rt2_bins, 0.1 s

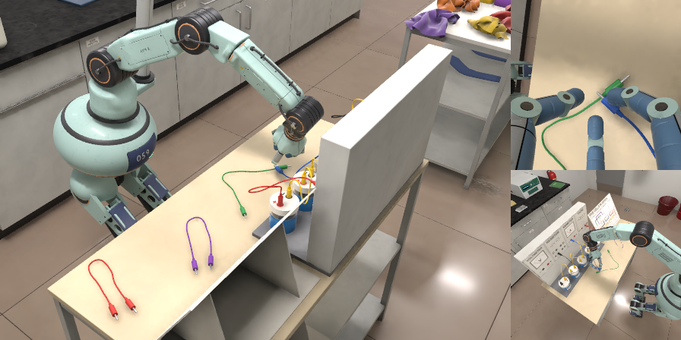R 507 66 70, -39 36 -85, 76 -39 -52, 28, tips 0 -22 147, 19 11 147, -19 11 147. Base. Camera 1028 -1092 984, -37 70 -61, 88 48 2

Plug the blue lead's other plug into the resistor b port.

0 128 127 123 128 131 128 204 128 128 128 128 128 128 128 128 128 128 128 128
